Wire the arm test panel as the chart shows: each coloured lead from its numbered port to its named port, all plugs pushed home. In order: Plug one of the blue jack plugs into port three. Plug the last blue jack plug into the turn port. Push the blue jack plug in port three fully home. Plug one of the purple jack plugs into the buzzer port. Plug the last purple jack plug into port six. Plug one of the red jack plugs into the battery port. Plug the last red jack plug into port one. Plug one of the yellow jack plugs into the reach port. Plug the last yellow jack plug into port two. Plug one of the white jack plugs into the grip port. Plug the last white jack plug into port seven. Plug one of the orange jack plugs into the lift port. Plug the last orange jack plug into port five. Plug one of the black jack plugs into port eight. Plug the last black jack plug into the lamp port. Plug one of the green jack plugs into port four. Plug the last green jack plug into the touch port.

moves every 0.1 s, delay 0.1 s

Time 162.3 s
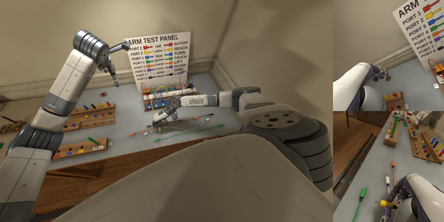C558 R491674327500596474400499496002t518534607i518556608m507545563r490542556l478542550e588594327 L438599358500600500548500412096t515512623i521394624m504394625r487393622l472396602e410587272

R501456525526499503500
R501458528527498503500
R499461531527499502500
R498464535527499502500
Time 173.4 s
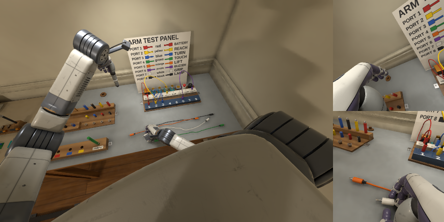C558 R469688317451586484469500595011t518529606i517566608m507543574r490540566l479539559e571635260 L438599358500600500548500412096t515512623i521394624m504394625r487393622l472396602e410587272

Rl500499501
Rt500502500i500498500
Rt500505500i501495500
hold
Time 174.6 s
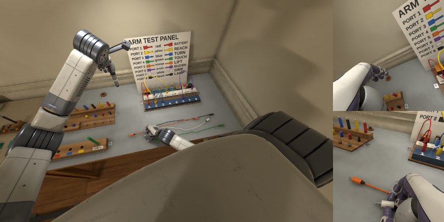C558 R469689317451586484469500595002t518534606i518557607m507543572r490540564l479539558e571635260 L438599358500600500548500412096t515512623i521394624m504394625r487393622l472396602e410587272

Ri501494497m500500497r500500497
Rt500506497m500500497r500500497l500500498
Rm500500497r500500497l500500498
R500500500
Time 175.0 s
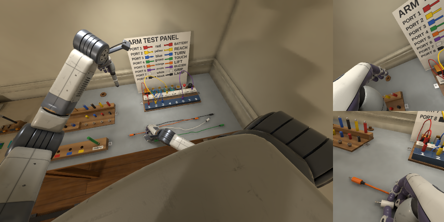C558 R469689317451586484469500595002t518534606i519557607m507544568r490540560l479539555e572635260 L438599358500600500548500412096t515512623i521394624m504394625r487393622l472396602e410587272

Rt500506497m500500497r500501497l500501498
hold
Rm500500497l500501498
hold
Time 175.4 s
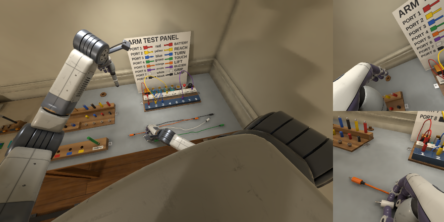C558 R469689317451586484469500595001t518534606i519557607m507544565r490541557l479540553e572635260 L438599358500600500548500412096t515512623i521394624m504394625r487393622l472396602e410587272

Rm500501498r499501499l500501499
R500499500
R500494500
R501487500501500499500r500502499
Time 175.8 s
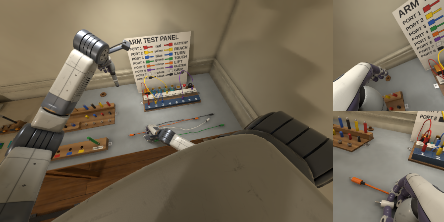C558 R469688317451586484469500595002t518534606i519557607m507545562r490541556l478541551e572635260 L438599358500600500548500412096t515512623i521394624m504394625r487393622l472396602e410587272

R503479501502497497500e509498509
R506473503504493494500
R509467505507488490500
R512461506510485488500
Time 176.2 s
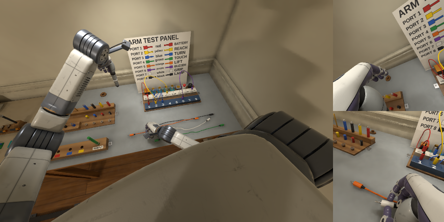C558 R471680318457589485463498593002t518534606i519557607m507545562r490543556l478541551e575634264 L438599358500600500548500412096t515512623i521394624m504394625r487393622l472396602e410587272

R517455509511483488500
R522452512511483489500
R525452516511482489500
R527454520512483489500
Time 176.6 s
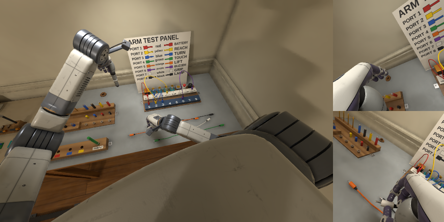C558 R480660323477597493440491580002t518534606i519557607m507545562r490543556l478541551e585628282 L438599358500600500548500412096t515512623i521394624m504394625r487393622l472396602e410587272

R528457524513483490500
R528461528514483491500
R527467533514483491500
R526472538514484492500
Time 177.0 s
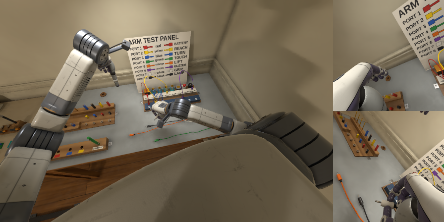C558 R491644334489599509422486561002t518534606i519557607m507545562r490543556l478541551e596615298 L438599358500600500548500412096t515512623i521394624m504394625r487393622l472396602e410587272

R525479544515484493500
R524485548516484493500
R522493550516485493500
R520498552517485494500
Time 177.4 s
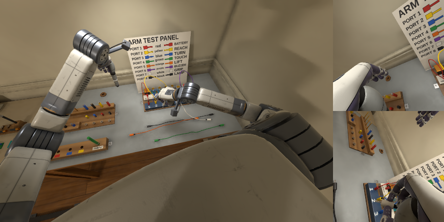C558 R501638354495596528409484539002t518534606i519557607m507545562r490543556l478541551e604600308 L438599358500600500548500412096t515512623i521394624m504394625r487393622l472396602e410587272

R519504552518486495500
R519508552518486495500
R517513551519487495500
R516516551520488495500
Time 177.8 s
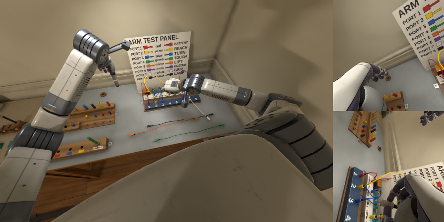C558 R508640375494587550403483517002t518534606i519557607m507545562r490543556l478541551e607592313 L438599358500600500548500412096t515512623i521394624m504394625r487393622l472396602e410587272

R515522548520488495500
R514525547520489495500
R512530546521490495500
R508532542521491495500
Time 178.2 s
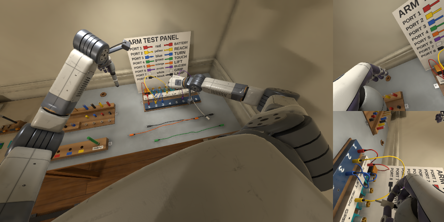C558 R512649395490570570401487498002t518534606i519557607m507545562r490543556l478541551e603590317 L438599358500600500548500412096t515512623i521394624m504394625r487393622l472396602e410587272

R505531535519492495500
R502527526517493496500
R500522518513495497500
R499517511509497498500
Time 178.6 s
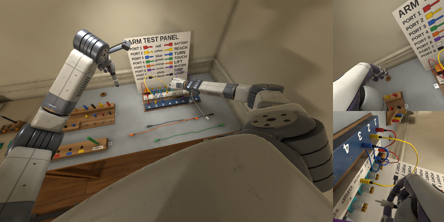C558 R514660407485553584401494486002t518534606i519557607m507545562r490543556l478541551e595592323 L438599358500600500548500412096t515512623i521394624m504394625r487393622l472396602e410587272

R499509505
hold
R501500500501500500500
hold
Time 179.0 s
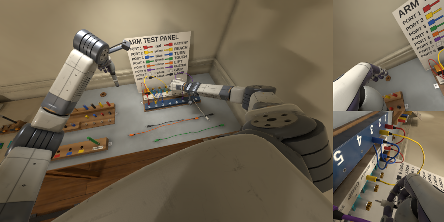C558 R513662409485550586401496485002t518534606i519557607m507545562r490543556l478541551e593594323 L438599358500600500548500412096t515512623i521394624m504394625r487393622l472396602e410587272

R500500500
hold
R500502500
R500507501500501502500
R500513501501502503500
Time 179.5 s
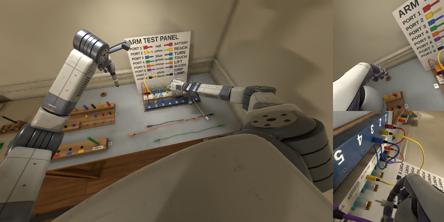C558 R513662409485549586401496485002t518534606i519557607m507545562r490543556l478541551e593595323 L438599358500600500548500412096t515512623i521394624m504394625r487393622l472396602e410587272

R500517501502502504500
R501518501502502503500
R501517500
R500513500
